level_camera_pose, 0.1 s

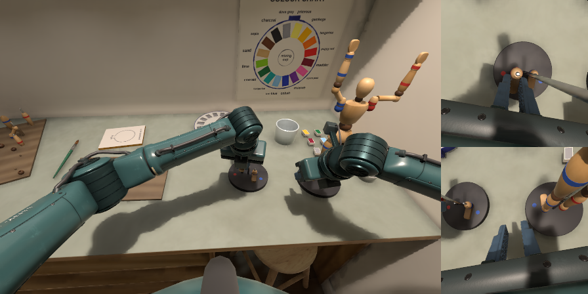R 230 414 356, -8 86 51, 99 0 17, 23. L 66 433 411, 8 94 34, 98 0 -22, 15. Base. Head 0 41. Camera 503, 0 66 75, 100 0 0
R558604339492586551599500517023 L517608353508594534598500478015 B500500500 E500500

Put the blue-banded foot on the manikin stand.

L517612353508594534598500478000
